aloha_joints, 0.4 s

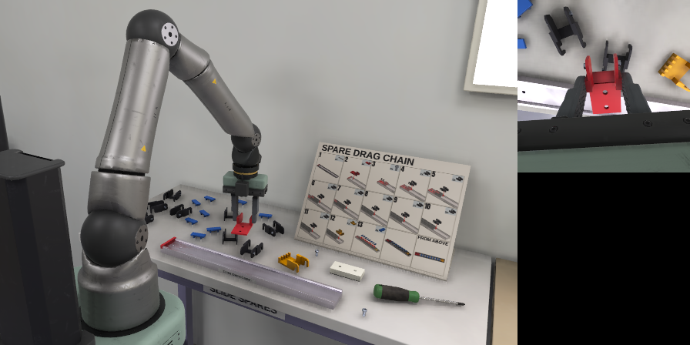R joints -16 21 -23 120 12 41 -30, 467 -28 104, 0 0 -100, 27 -96 0, 42. Torso joints 530. Base. Camera -469 -567 603, 83 45 -32, 48 -88 2
[-0.274, 0.369, -0.397, 2.086, 0.215, 0.724, -0.530, 0.38, 0.530, 0.000, 0.000, 0.000]

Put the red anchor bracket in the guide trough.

[-0.371, 0.344, -0.459, 2.127, 0.232, 0.714, -0.218, 0.29, 0.530, 0.000, 0.000, 0.000]
